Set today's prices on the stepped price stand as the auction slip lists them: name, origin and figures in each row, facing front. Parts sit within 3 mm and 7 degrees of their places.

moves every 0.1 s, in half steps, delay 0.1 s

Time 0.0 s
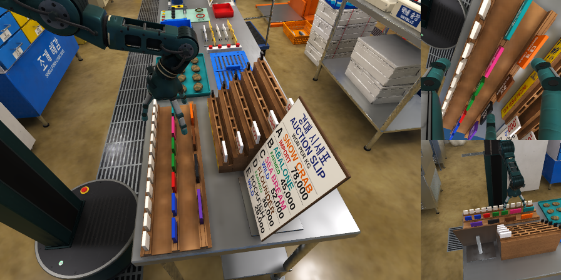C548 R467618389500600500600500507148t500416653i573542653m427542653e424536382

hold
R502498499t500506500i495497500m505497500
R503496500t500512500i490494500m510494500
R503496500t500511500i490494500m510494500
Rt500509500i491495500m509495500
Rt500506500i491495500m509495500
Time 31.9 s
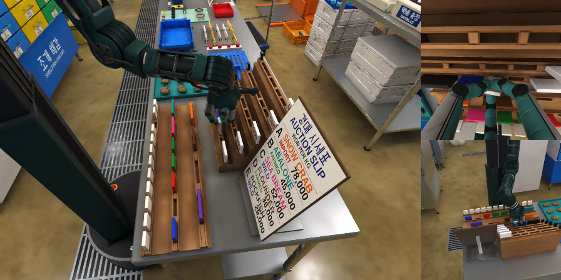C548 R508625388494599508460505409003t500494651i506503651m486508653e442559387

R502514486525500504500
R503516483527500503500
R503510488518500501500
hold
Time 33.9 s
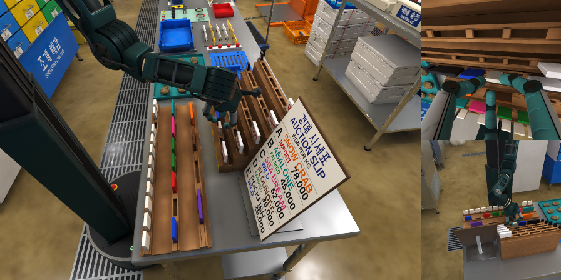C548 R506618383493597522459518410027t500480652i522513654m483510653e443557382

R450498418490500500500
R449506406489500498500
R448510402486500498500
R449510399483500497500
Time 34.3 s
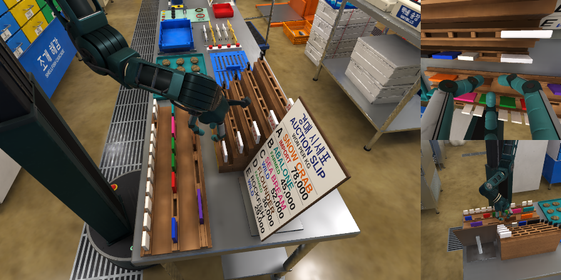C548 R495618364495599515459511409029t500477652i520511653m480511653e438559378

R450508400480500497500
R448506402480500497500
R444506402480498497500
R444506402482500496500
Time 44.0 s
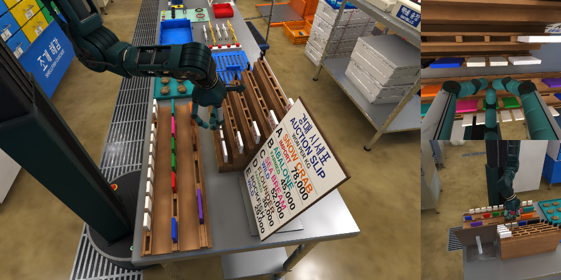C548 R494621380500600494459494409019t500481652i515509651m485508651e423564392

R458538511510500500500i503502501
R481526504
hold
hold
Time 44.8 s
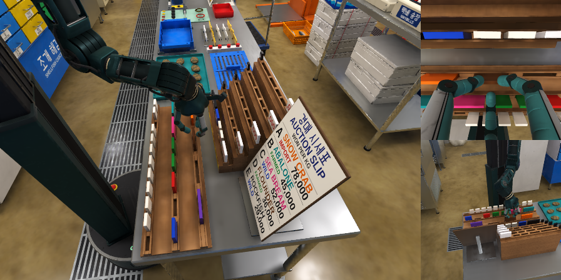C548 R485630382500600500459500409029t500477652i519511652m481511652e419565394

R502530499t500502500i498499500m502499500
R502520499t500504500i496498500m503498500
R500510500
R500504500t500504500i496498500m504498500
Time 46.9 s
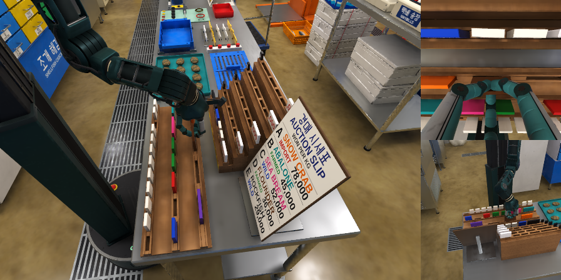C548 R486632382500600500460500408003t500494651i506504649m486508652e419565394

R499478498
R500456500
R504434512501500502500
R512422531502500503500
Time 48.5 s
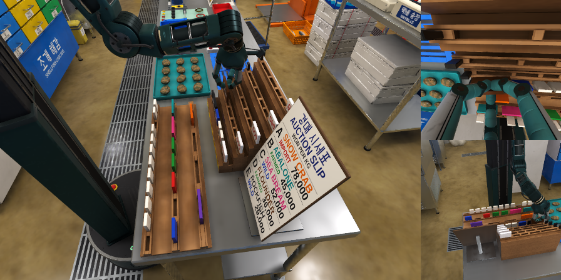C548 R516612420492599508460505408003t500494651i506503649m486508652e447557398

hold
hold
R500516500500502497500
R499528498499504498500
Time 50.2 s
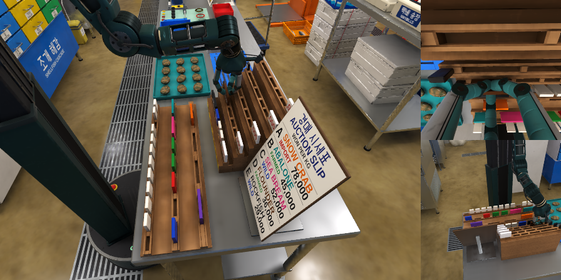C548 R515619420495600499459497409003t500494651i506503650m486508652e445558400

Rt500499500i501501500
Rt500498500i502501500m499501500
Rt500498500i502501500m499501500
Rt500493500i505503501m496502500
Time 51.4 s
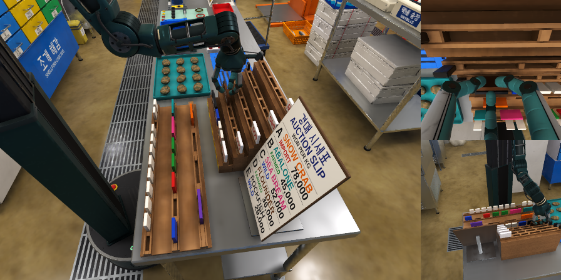C548 R515614420495600499459497409022t500481653i516509652m483510653e444558400

R470474470t500497500i504502501m497502500
R455500451499500498500i503502500
R440518438
R432522431499500498500
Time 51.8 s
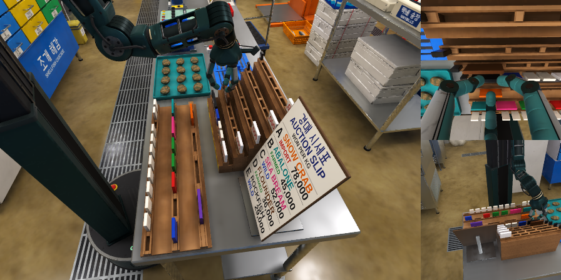C548 R508610413496600498459497409028t500478653i519511653m481511653e435562397

R427524427497498500500
R428522429496498498500
R428522431496500498500
R429522433496500498500
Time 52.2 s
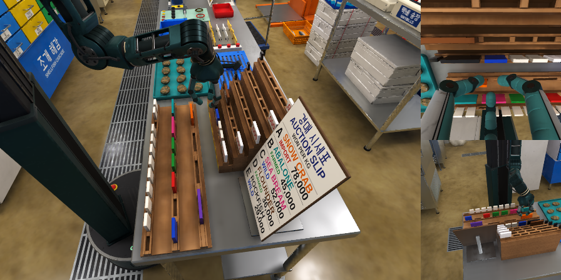C548 R493615398498600497459497409029t500478653i519511652m480511653e421565396

R431524429
R430526425497500500500
R430532427497500500500
R435536434497498500500
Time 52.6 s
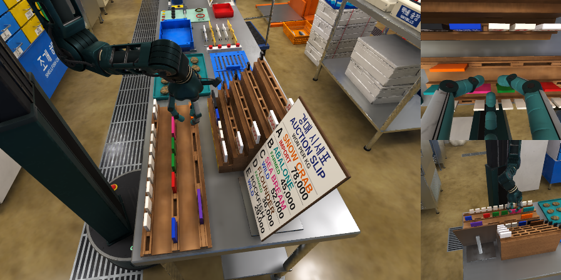C548 R478620383500600496459496409029t500478653i519511652m480512653e411565398

R450536452497498500500
R472532471
R489522488
hold
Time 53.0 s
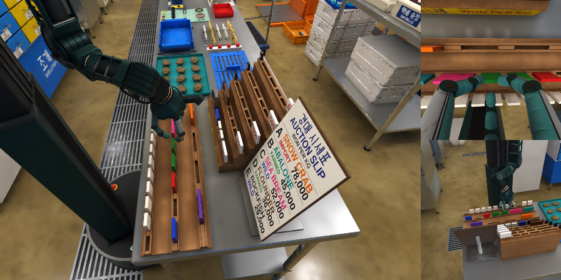C548 R469627374501600495460496408029t500478653i519511652m480512653e408565399

hold
hold
R498514501
R498530501
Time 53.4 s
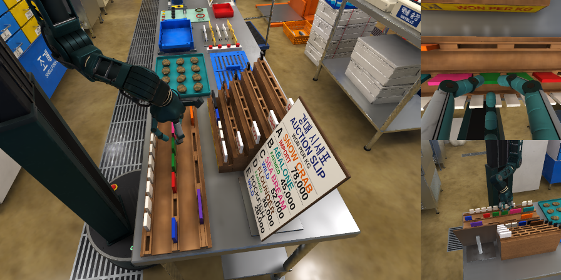C548 R469628374501600495460495408029t500478653i519511652m480512653e408565399

R500538500500502500500
R502534499t500504500i498499500m503498500
R502522499t500506500i496498500m505497500
R500510500t500506500
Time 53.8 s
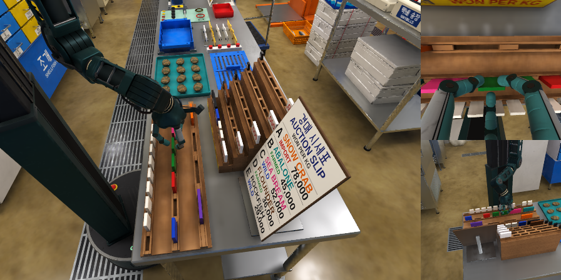C548 R469635374500600495459495409026t500479653i519511652m481511653e409565399

Rt500506500i496498500m505497500
Rt500506500i496498500m505497500
Rt500506500i496498500m505497500
Ri496498500m501499499
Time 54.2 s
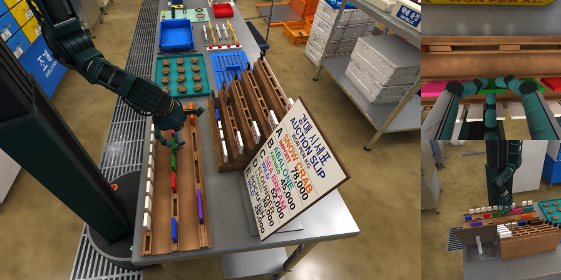C548 R469635374500600495459495409014t500487653i514508652m486508653e409565399

Rt500500499i496498500
Ri496497500
Ri495497500
Ri495497500
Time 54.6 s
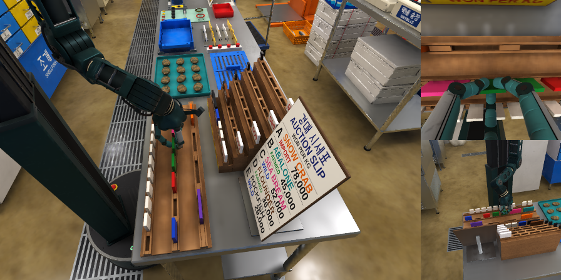C548 R469635374500600495459495409011t500487653i511506653m486508653e409565399

Rt500501500i498499499
R500498500t500508496i490494493m511494494
R498488501t500515492i482490486m520489488
R498480501t500518489i477487482m525486483
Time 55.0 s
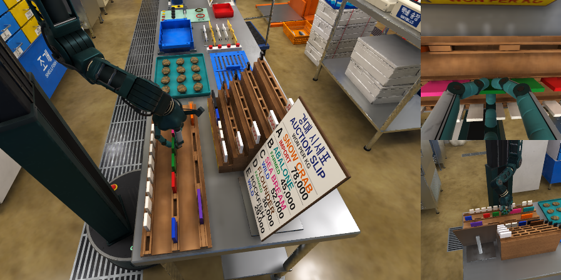C548 R469635374500600495459495409006t500490651i507504652m486508652e409565399

R498484501t500515491i479488484m524486484
Rt500513492
hold
hold
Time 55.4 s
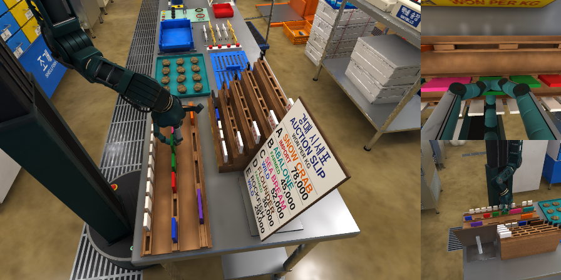C548 R469633374500600495459495409003t500493650i506503650m487508652e408565399

R502478499
R506454501
R518430511503500500500
R535420524505500504500
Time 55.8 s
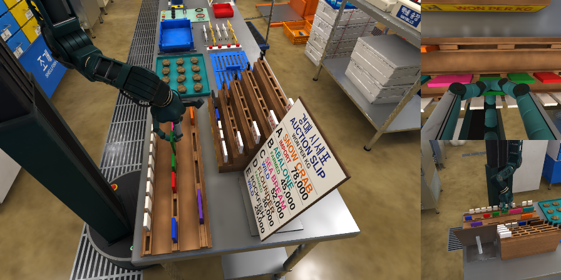C548 R470624375500600495459496409003t500493650i506503650m487508652e409565399

R561432540508500504500
R583456553509500506500
R596474557511498505500
R599482554511498505500
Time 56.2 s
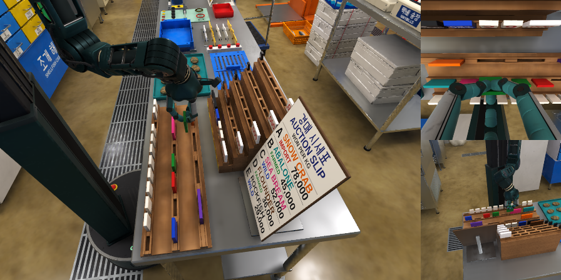C548 R486613385497600501460499408003t500493650i506503650m487508652e420565394

R598484560511500505500
R594482565510500503500
R592492554508500501500
R587504538507500502500
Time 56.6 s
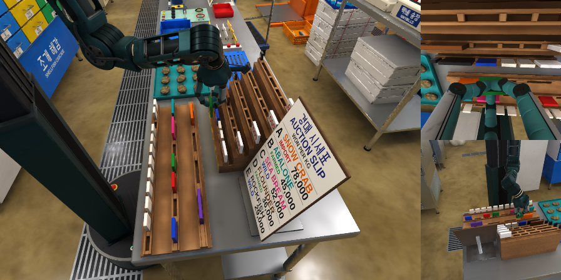C548 R506611397493600507460504408003t500493650i506503650m487508652e438560391

R574512520
R556514509
R530510500
hold
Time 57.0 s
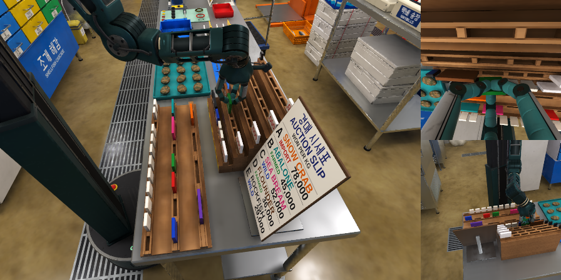C548 R518613400492599509460505408003t500493650i506503650m487508652e450555391

hold
hold
R502512499502500499500
R502522496503500498500
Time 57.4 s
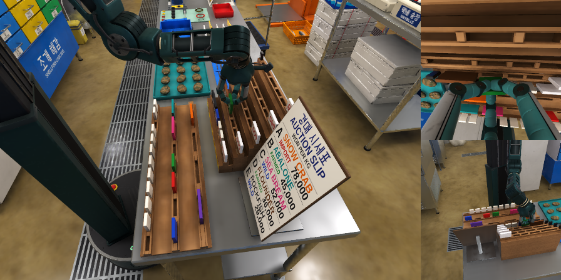C548 R518614400493599509460505408003t500493650i506503650m487508652e450555391

R501518492
R501510487499500498500
R500506493492500499500
R498510501486500498500
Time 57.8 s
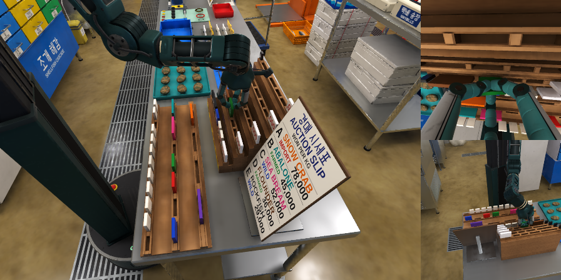C548 R518617398494599508460505408003t500493649i506503650m486508652e450555390

R498514511480500497500
R497516512479500498500
R499510508486500498500
hold
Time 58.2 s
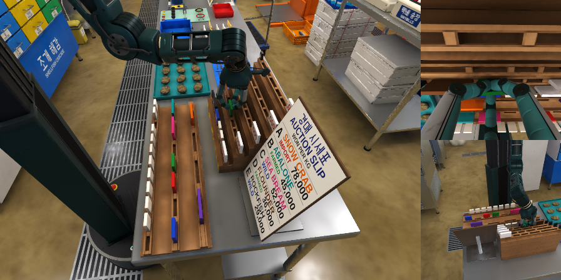C548 R518619400495600496460494408003t500493649i506503650m486508652e448557394

hold
hold
Rt500511493i483490487m522487486
Rt500502498i493496495m512493493
Rt500492502i506504501m501499499
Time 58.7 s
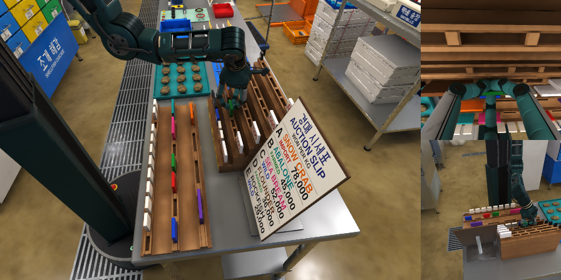C548 R518619400496600495460494408003t500493649i506503650m486508652e448557394

Rt500488503i511506502m497502501
Rt500488503i512507502
Ri511506502
Ri504502501
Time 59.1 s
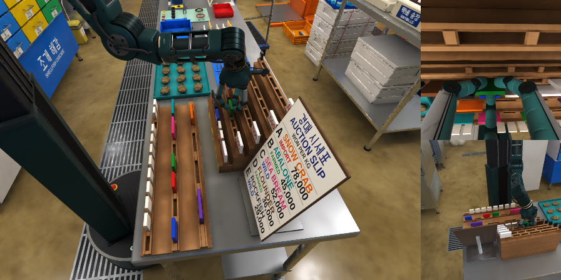C548 R517619400496600495460494408020t500482652i516509652m484509653e447557394

Ri503502501
R501492502t500498501
R501474502i502501502
R497456500i500500501
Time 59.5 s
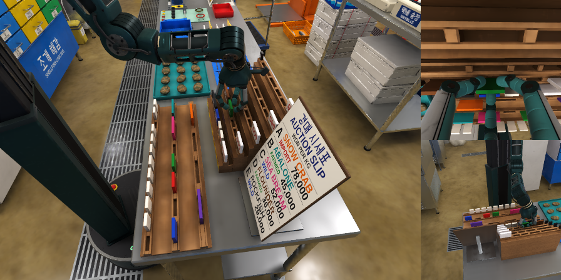C548 R517617400496600495460494408024t500480653i518511653m484510653e447557394

R488446497498500501500t500501500i498499500
R466458490t500497500i501501499m497502500
R440484482t500498500
R417510474499500498500
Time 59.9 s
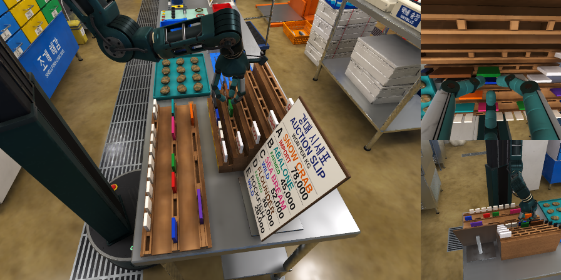C548 R511609398496600495460493408027t500478653i518511652m482511653e441560394

R404522473498500497500
R396526472
R393528469496500498500
R396528467496500498500
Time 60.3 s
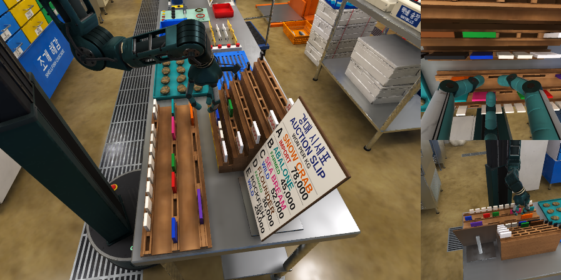C548 R490614392498600493460493409029t500478653i520511652m481511653e420565395

R399528467496500498500
R400526469
R398526468497500500500
R398526468496500498500
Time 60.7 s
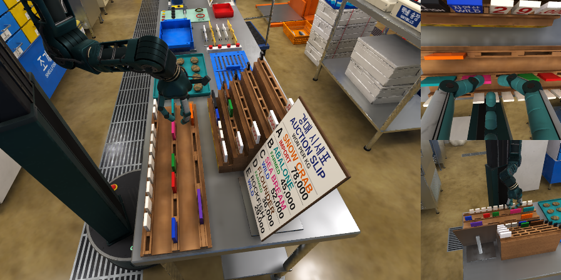C548 R469619385500600492460492409029t500478653i520511652m481511653e402565402

R399528470
R416530477497500500500
R448534486
R475530493
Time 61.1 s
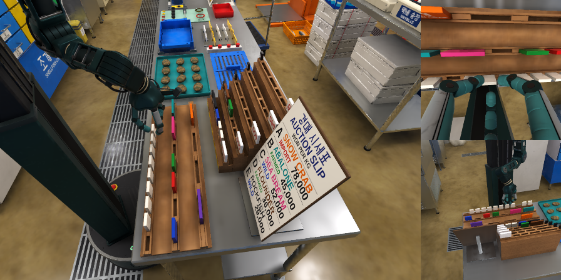C548 R452626381502600490460492409029t500478653i520511652m480511653e393563412

R492516496
hold
hold
hold
